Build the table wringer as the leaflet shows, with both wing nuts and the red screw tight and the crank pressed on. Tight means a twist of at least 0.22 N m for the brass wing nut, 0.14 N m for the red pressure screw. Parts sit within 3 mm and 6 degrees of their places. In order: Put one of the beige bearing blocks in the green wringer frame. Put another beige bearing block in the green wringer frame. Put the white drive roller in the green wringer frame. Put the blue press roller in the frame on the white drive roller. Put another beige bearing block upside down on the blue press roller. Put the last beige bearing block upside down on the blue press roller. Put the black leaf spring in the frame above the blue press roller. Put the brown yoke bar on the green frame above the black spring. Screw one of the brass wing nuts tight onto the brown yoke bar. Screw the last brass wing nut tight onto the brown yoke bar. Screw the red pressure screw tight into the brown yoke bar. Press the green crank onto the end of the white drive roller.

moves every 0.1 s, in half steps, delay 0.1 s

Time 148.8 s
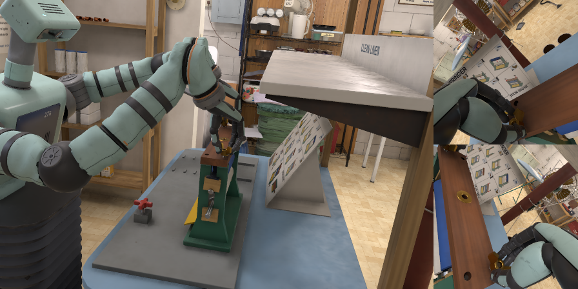C517 R510562443501600500590499544016t511524604i517554606m504551606e438564408 L512563507501600499402501482019t516480605i518449605m504449604e458537570

R512496508t501494500i500505500m500507499 L517498506t496515498i500482500m500484501
R510500509t501491500i500508500m500508500 L514500509t495519497i500482500m500482500
R511498510t501486499i500513500m500513500 L508498515t495519497i500484500m500483500
R510498509t502482498i500516500m500516500 L503498524500502500500t498511499
R502496507t502480498i500515500m500515500 L507496525t501499501
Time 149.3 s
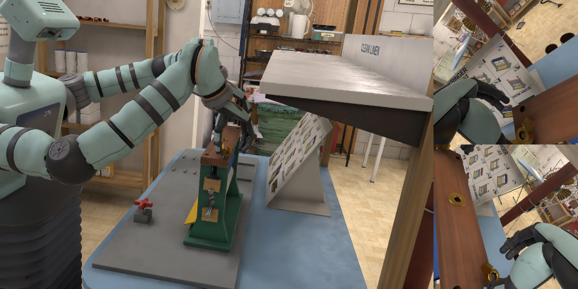C517 R514562445500600500590500544049t512506604i517567606m503567605e439562412 L517563510501600499402501482071t511506603i518422606m503423605e459538569

Rt500489499m500510500 L515496519t502494502
Rt499500501 L520496511
Rt499506501 L522496503500502500500t500495501
L525496495t500495501
R499498502 L521498486t501494501
